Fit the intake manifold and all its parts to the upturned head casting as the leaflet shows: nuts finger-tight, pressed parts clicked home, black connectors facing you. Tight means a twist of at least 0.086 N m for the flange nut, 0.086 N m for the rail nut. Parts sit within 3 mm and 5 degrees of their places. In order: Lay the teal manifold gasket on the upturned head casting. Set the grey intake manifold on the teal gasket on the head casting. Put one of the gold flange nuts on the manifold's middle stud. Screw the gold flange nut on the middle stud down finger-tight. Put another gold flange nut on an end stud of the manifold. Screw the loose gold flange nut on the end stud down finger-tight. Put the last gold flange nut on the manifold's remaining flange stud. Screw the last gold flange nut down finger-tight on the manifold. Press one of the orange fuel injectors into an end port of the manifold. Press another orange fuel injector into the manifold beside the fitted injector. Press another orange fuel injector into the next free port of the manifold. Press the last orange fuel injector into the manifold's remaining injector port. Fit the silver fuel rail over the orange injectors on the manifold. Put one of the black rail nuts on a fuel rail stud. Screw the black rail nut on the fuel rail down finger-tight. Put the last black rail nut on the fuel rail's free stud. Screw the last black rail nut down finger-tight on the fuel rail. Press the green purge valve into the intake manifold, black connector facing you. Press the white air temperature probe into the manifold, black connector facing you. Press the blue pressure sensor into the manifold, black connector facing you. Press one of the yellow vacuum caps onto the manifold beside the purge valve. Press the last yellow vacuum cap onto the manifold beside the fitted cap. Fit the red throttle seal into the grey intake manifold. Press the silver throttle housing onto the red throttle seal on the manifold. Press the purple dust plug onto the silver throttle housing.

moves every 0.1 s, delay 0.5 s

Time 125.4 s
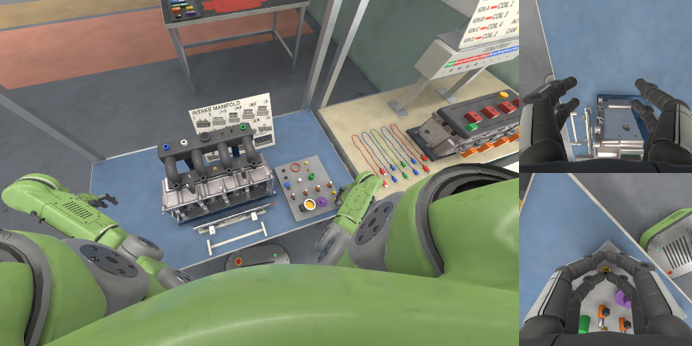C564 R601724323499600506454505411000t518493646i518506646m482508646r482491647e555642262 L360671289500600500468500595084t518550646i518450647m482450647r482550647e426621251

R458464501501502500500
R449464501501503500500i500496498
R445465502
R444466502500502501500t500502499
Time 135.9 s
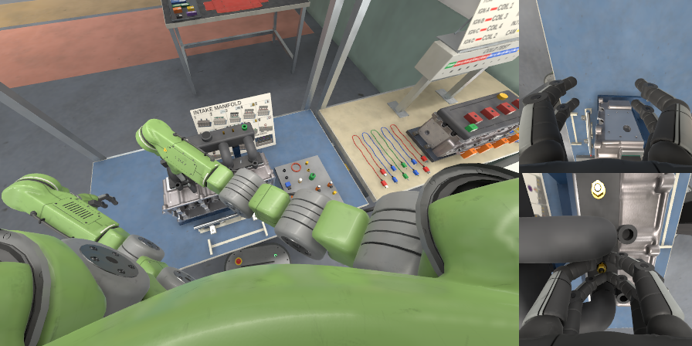C564 R430669333507600503531501405000t518492646i518503645m482506646r482497645e491609290 L361671289501600500468500595084t518550646i518450647m482450647r482550647e428621252

R503500473490500498500
R507501478494500493500i500503502
R515502491501499485500t500509496i500499500m500494497r500506498
R515501506506499485500t499511496i500492497m500489495r500511496
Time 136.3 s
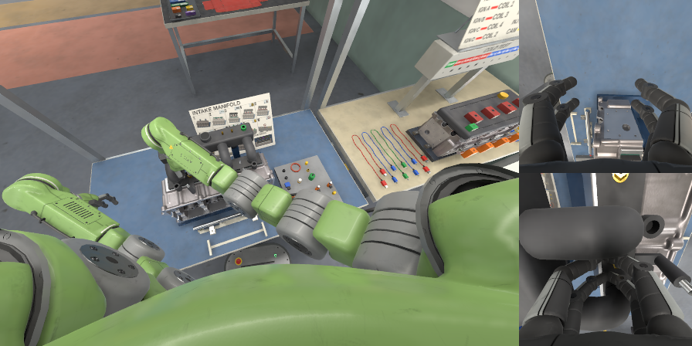C564 R424669334493600503531505405000t518492647i518503645m482507647r482497645e493612289 L361671289500600500468500595084t518550646i518450647m482450647r482550647e427621250

R509499517508500493500t500511495i500489495m500487494r500513495
R503499522509500500500
R501500525510500502500t500511495m500485493
R496500519506500507500i500489495m500481492
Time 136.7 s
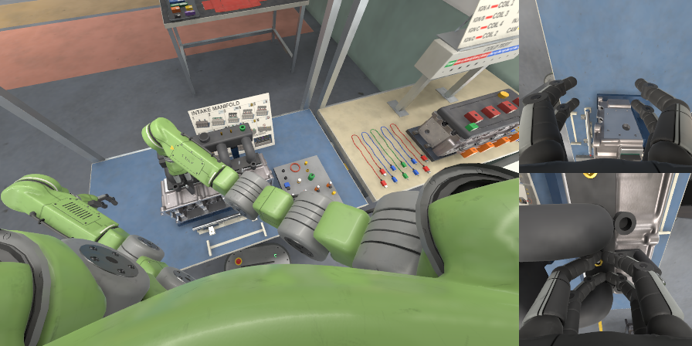C564 R426669327496600493531494405000t519490647i518503645m482506646r482493645e492612287 L360671288500600500468500595084t518550646i518450647m482450647r482550647e426621250

R489501506499500514500t500508497i500493497m500484494r500501500
R488501492494500515500t500504498i500498499m500490496r500497501
R494499482492500507500t500504498m500492496r500498501
R501498476491500500500t500504498i500498499
